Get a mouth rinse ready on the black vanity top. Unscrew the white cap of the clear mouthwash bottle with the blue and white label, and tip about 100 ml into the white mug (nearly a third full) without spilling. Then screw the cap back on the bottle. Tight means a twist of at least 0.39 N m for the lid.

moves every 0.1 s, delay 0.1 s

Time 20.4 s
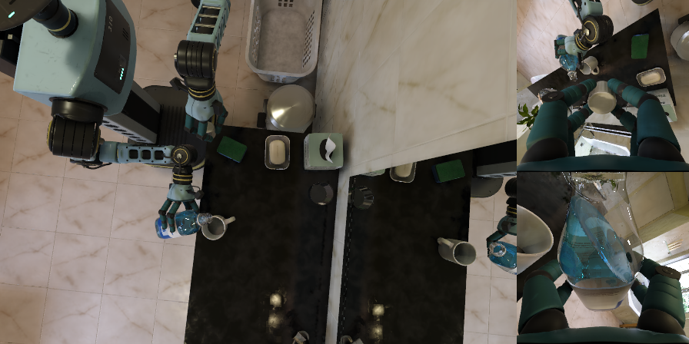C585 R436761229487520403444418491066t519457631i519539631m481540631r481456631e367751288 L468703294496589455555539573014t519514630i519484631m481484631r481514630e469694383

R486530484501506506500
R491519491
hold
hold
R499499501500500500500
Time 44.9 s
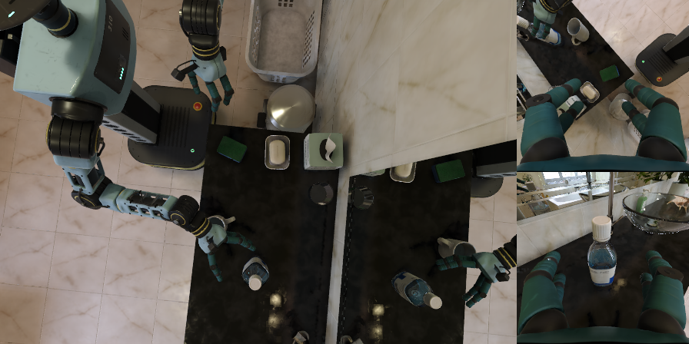C585 R482750205562539432426500433112t519434631i519566631m481566631r481434631e374746257 L469704317496590456435531569058t518537631i519463631m481463631r481537631e472686411

hold
hold
hold
hold
hold
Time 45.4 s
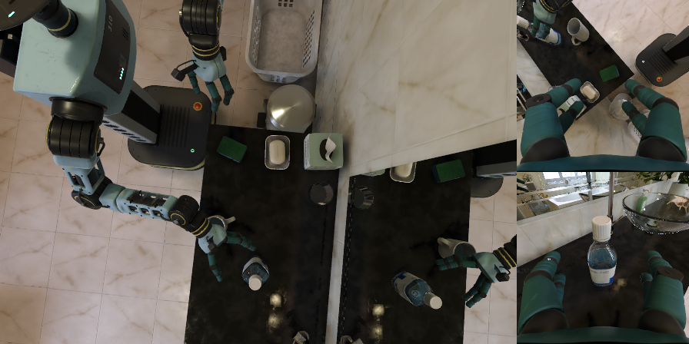C585 R482750205562539432426500433112t519434631i519566631m481566631r481434631e374746257 L469704317496590456435531569058t518537631i519463631m481463631r481537631e472686411

hold
hold
hold
hold
hold
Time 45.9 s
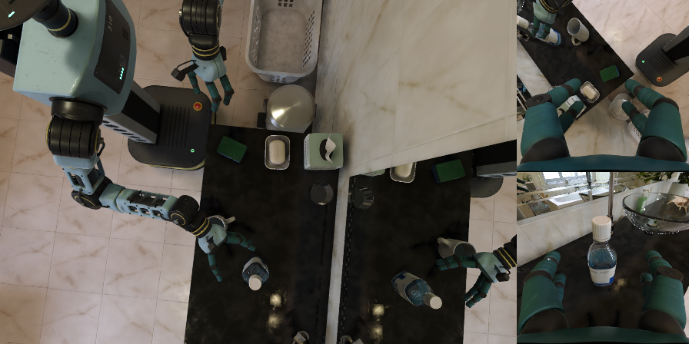C585 R482750205562539432426500433112t519434631i519566631m481566631r481434631e374746257 L469704317496590456435531569058t518537631i519463631m481463631r481537631e472686411

done
